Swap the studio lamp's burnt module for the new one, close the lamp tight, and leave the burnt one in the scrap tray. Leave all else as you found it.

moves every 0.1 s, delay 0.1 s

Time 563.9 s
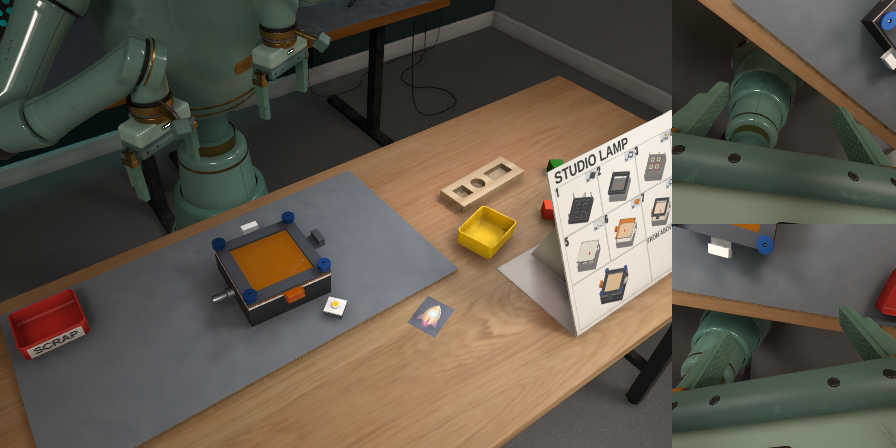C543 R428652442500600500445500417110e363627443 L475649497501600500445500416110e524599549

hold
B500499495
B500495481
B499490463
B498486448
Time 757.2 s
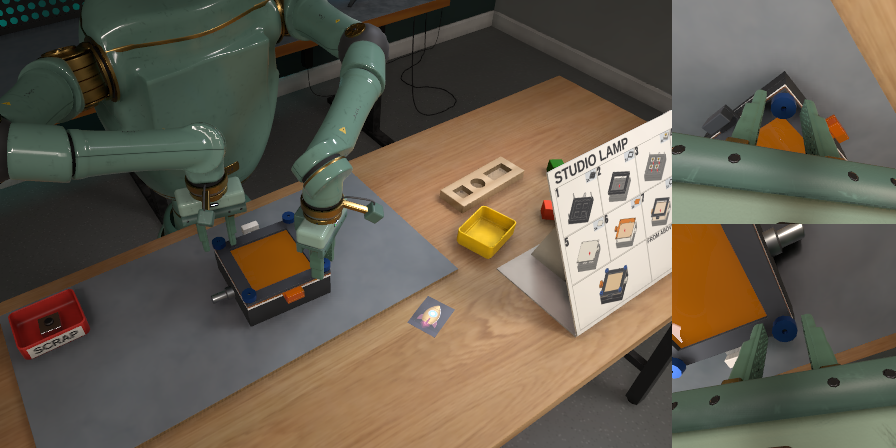C543 R447684435500600500411500455037e384608405 L495686422500600500474500404037e512616490

R499499500501439500500 L499500500501439500500e492486499
R500499500501443500500 L499499500500443500500
R500500500500463500500 L500499500500463500500
L500499501
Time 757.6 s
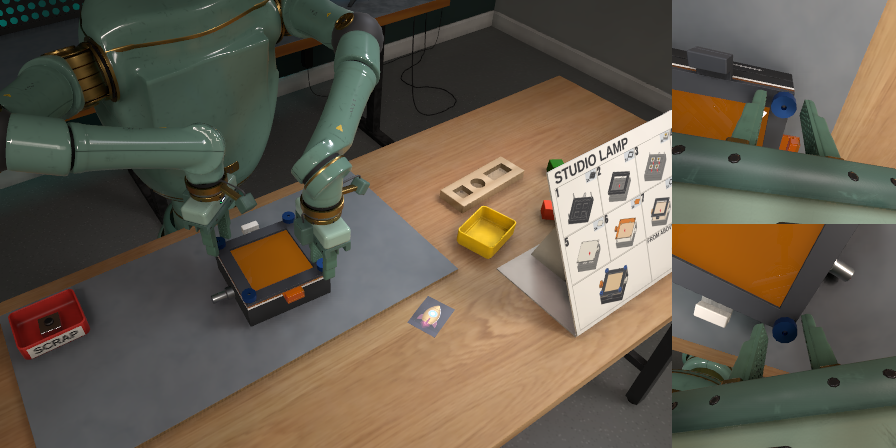C543 R447684434500600500473501404037e385604405 L495686421500600500554500416037e509611489

R500499501500498500500 L501499501500498500500
R499499501
hold
hold
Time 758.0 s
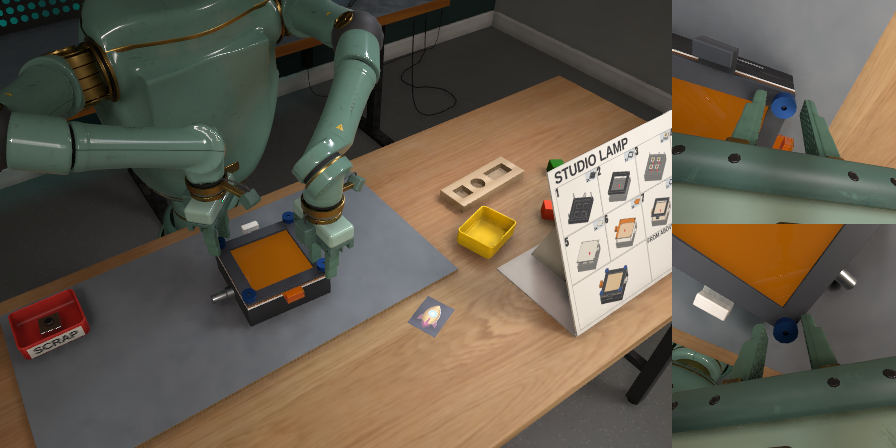C543 R447684434500600500478500402037e385604406 L495686422500600500558500419037e509610489

hold
R500500500
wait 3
R499500500500508500463 L499500500500508500463
R499500500499518500500 L499500501500518500500
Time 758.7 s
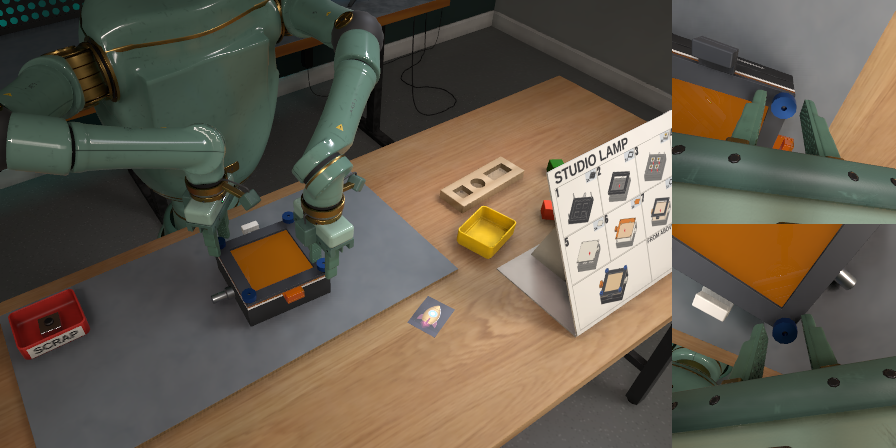C543 R447684434500600500477500403037e385604406 L495686422500600500557500418037e509610489

R500500501499535500500 L500499501499535500500
R500500501500550500500 L500499501499551500500
R500500501500559500500e498507498 L500499501499559500500e506511501
R500500501500560500500 L500499500499559500500
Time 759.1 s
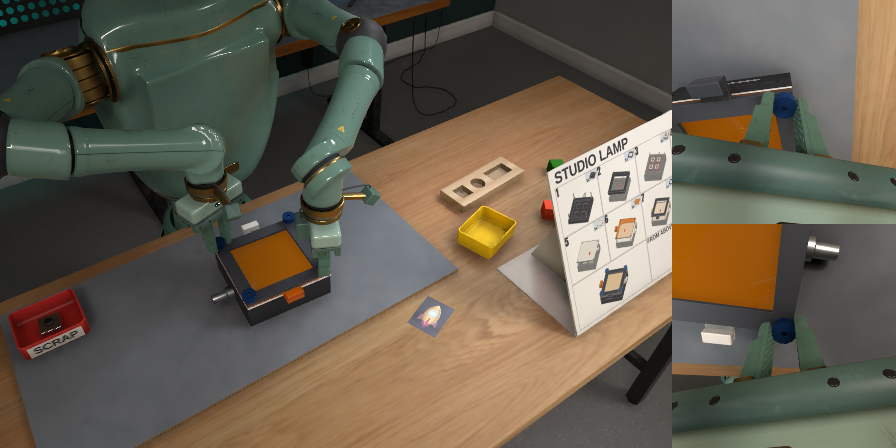C543 R447685434500600500428500431023e385606405 L495686422500600500503500400022e511614490

R500500501500560500500 L500500500499560500500
R500499501500560500500 L500500500498560500500
R500499501500560500500 L500500500498560500500
R500499501500560500500 L500500500498560501500e504510502
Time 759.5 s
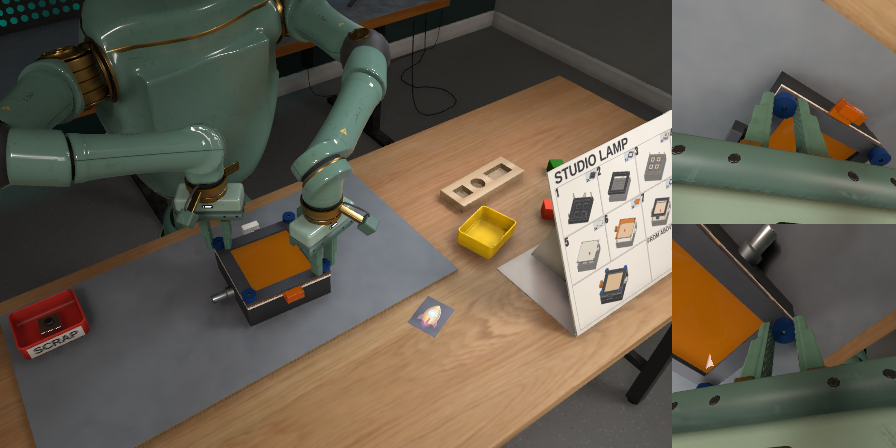C543 R447685434500600500401500511023e384609404 L495686422501600500425501433022e513619490

R500499501500560500500 L500500500499560501500
R500499501500560500500 L500500500499560501500
R500499500500560500500 L499500500499560501500
R500499500500560500500 L499500500498560501500
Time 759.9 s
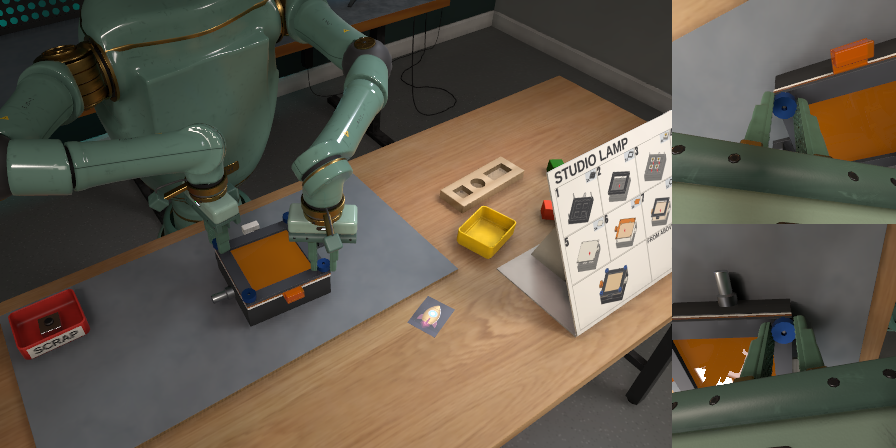C543 R447685434500600500445500583023e383614403 L495686422501600501401500515022e514623491

R500499500500560500500 L499500500498559501500
R500499501500559500500 L499500500499559501500
R500499501500559500500e500508499 L498500500499560500500e499509500
R500499501500559500500 L498500501499560501500
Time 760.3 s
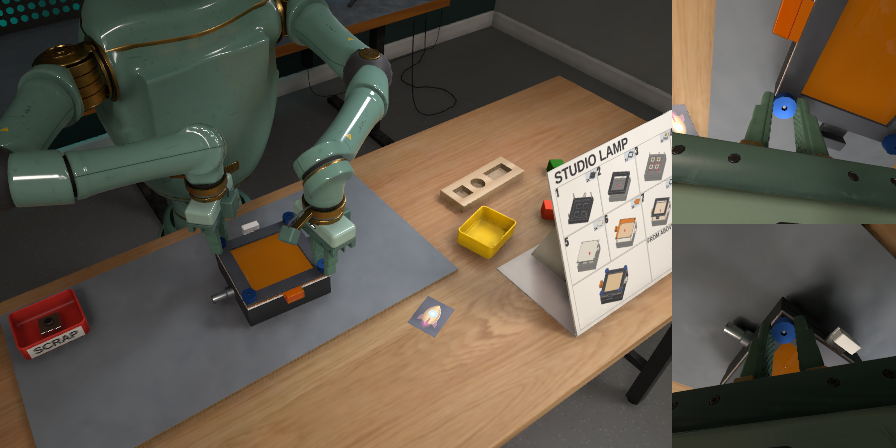C543 R447685434500600500528500596023e382619403 L495686421500600500447500585022e514629491

R500499501500561500500 L498500501499561501500
R500499500500560501500 L498500501498560501500
R500499501500560501500 L498500501498561501500
R500499501500560500500 L498501502499561501500
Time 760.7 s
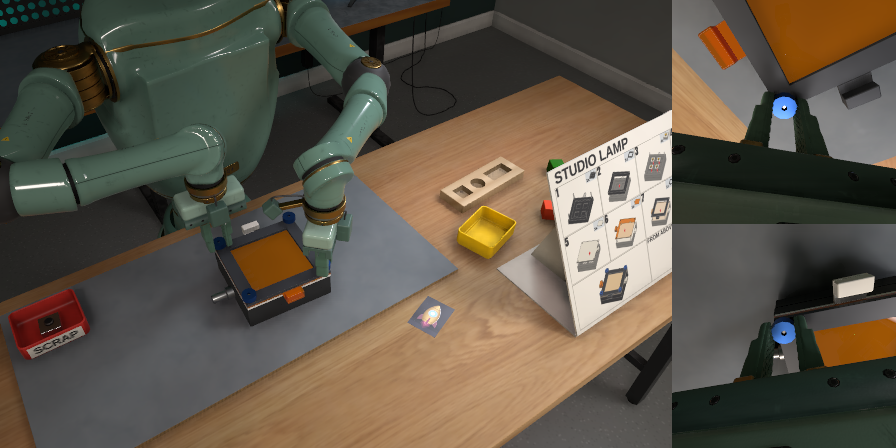C543 R446685434500600500591500540023e381624403 L495686421500600500530500595022e514633491

R500499500500561500500 L498501502499562500500
R500499500500557500500 L498501502499558500500
R500499500500536500500 L499501502499538501500
R500499500500515500500
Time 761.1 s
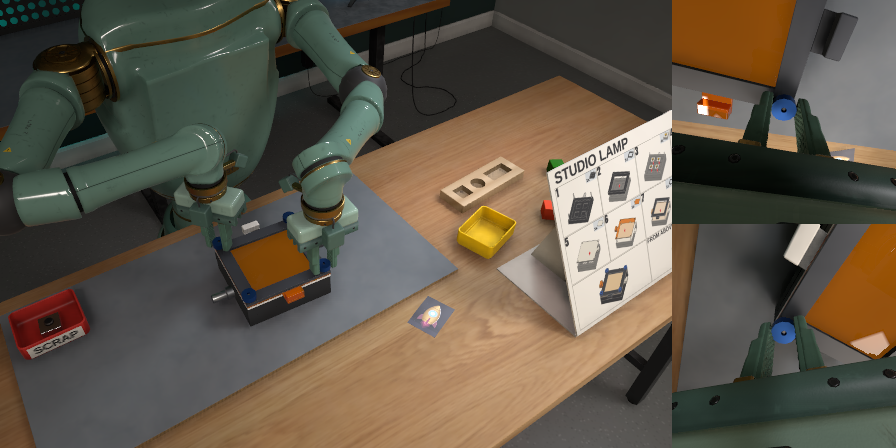C543 R446685434501600500592500462023e381630403 L495686421500600500590500544024e513637491

L500501501500504500500
hold
hold
R500499500500516500500 L500501501500514500500e501499500
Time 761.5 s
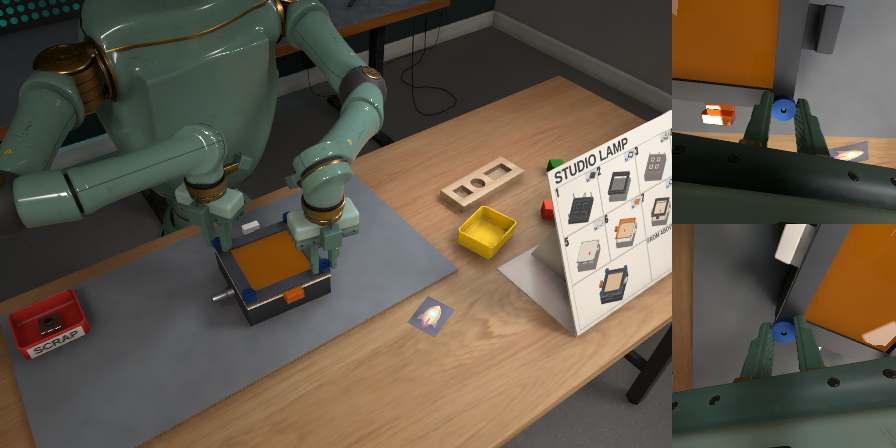C543 R446685434501600500590500457023e381631403 L495686421500600500593500538024e513638491

R500499500500528500500 L500501501499527500500
R500499500500523500500 L500501501499521500500
L499501501500508501500
hold
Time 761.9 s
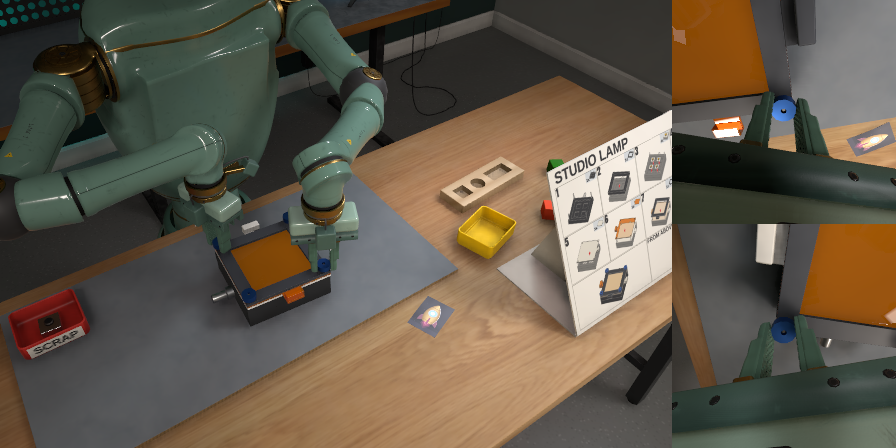C543 R446685434500600500576500436023e381632403 L495686422501600500599500512022e513639491

hold
L499501500500514500500
L499501500499526500500
L499501501499522501500
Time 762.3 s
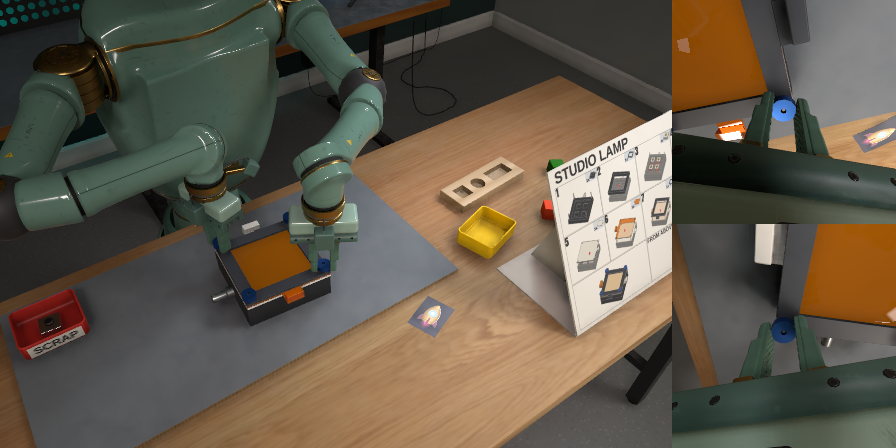C543 R446685434500600500576500435023e381633403 L495686421501600500600499500023e512639491

L499500501500510501500
hold
hold
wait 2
R500499500500501500527 L499500501500501500527
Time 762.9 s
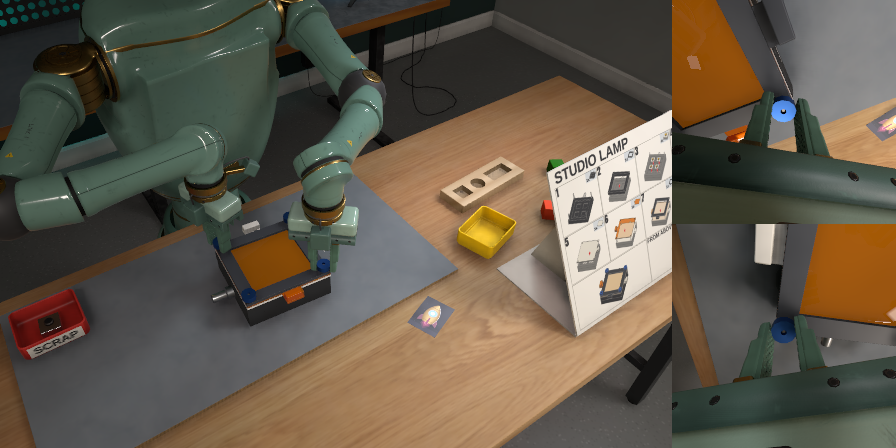C543 R446685434500600500576500435023e381633403 L495686421500600500599500487023e512640491

hold
hold
L500500500
R499496501 L500496500
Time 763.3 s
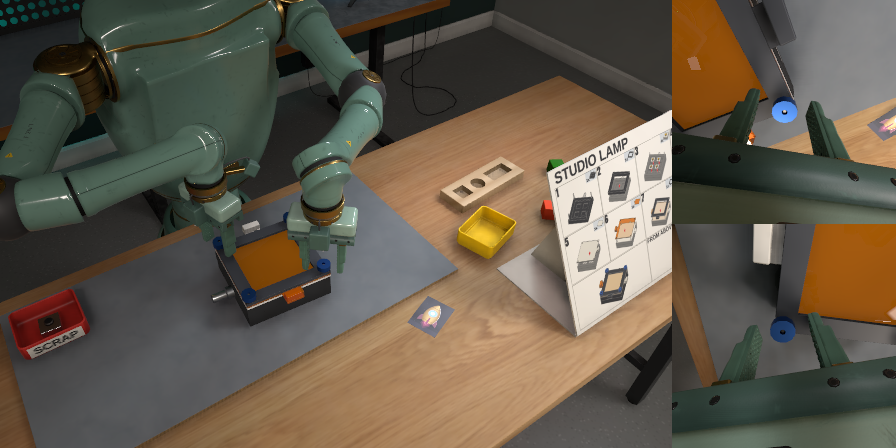C543 R446685434501600500575500434050e381633403 L495686422500600500599500486050e512640491

R499489501 L499488500
R499478500 L499477501
R500467500 L500466501
R499460500499499501500 L501459502500499500500
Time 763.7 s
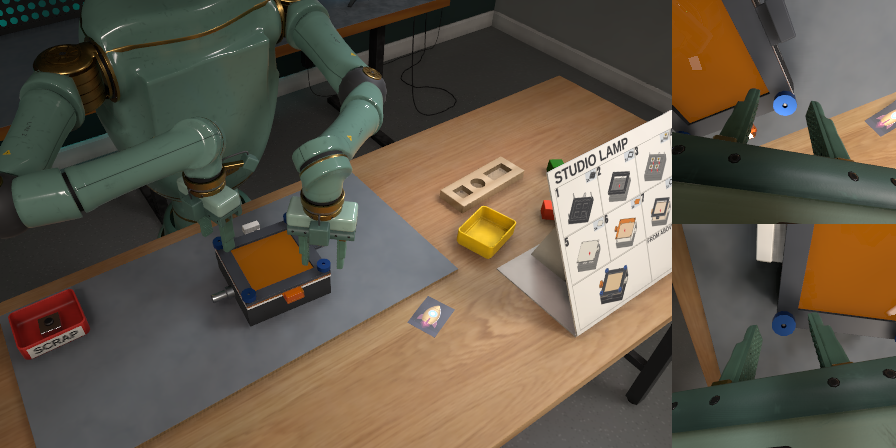C543 R446680434501600501575500434050e381630403 L495682421500600500599500486050e513637491

R498458500499497501500 L501457503500498500500
R492465497500489500500 L505465508500490500500
R482476492500477500500 L511475515501477500500
R474487488500465500500 L516486523501465500500
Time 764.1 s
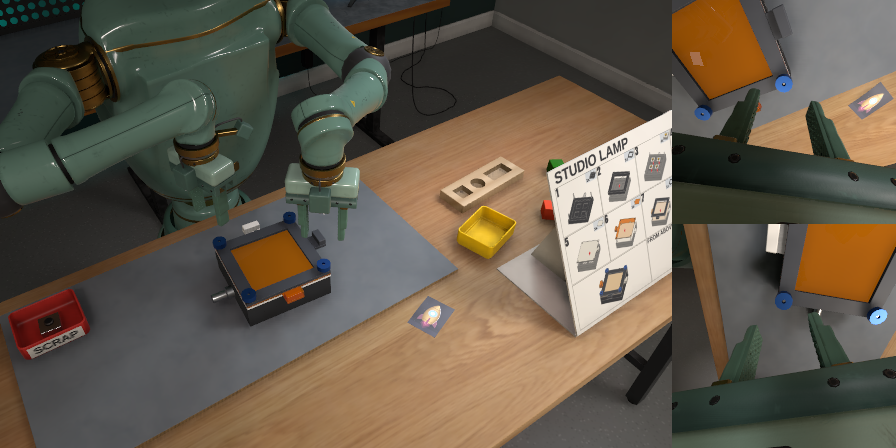C543 R445664434500600500580500440050e380620403 L496665423500600499600500493050e515627491

R469495487500458501500 L519494528501457500500
R470499488500460501500 L519498528501459501500
R477500491500469501500 L514500522501469501500
R486500494500481500500 L508500513501481500500
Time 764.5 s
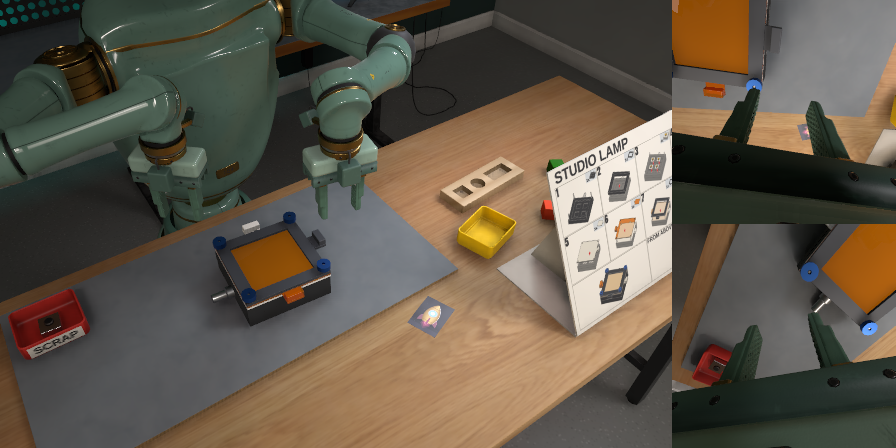C543 R433661428500600500599500489050e365616405 L503662433500600499589500545050e527621500

R495499498500492500500 L504500505501491500500
L501500502
R500500501
hold
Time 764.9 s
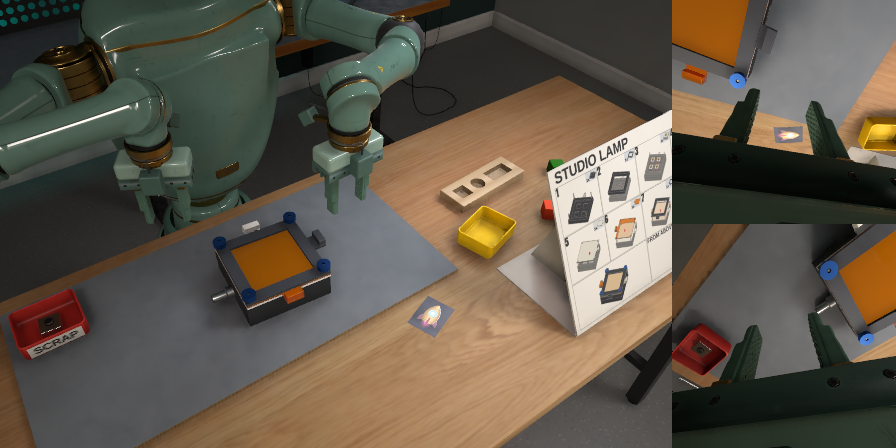C543 R430661427500600500600500507050e361616406 L505662437500600500579500561050e530619503

hold
hold
hold
hold
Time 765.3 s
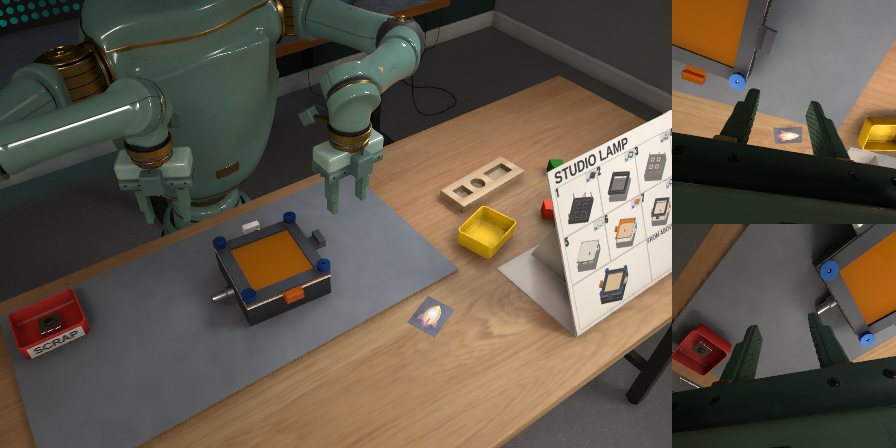C543 R430661427500600500600500507050e361616406 L505662437500600500580500561050e530619503

hold
hold
hold
hold
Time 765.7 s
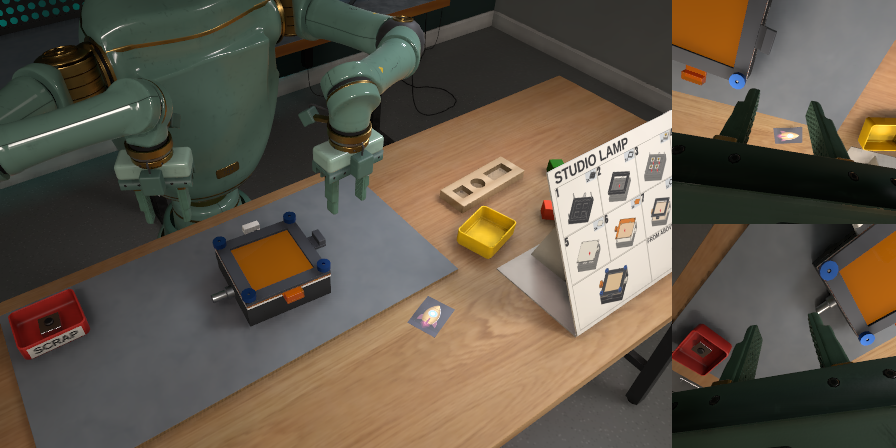C543 R430661427500600500600500507050e361616406 L505662437500600500580500561050e530619503

done
